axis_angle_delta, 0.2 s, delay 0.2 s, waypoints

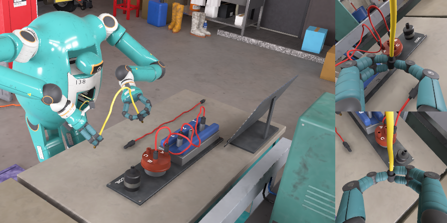R 487 -287 179, 48 47 -74, 81 -57 17, 11, tips 0 -15 129, 12 12 130, -12 14 131. L 473 -35 167, 77 -43 -46, -62 -65 -44, 11, tips 0 14 130, 12 -14 129, -12 -14 132. Base. Camera 1305 -1166 922, -47 76 -45, 82 57 10

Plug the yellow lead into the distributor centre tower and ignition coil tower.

right position: 4.2 -0.7 0.0; rotation: 0.82 -0.38 -0.43 17.6; gripper: 0.0; thumb: 0.0 0.9 -0.5; index: 0.0 -0.7 -0.4; middle: 0.0 -1.1 -0.6
left position: 2.9 -4.1 1.0; rotation: -0.47 0.22 0.85 24.1; gripper: 0.0; thumb: 0.0 -1.5 -1.0; index: 0.0 0.9 -0.5; middle: 0.0 1.4 -0.8
base: 0.0 0.0 0.0
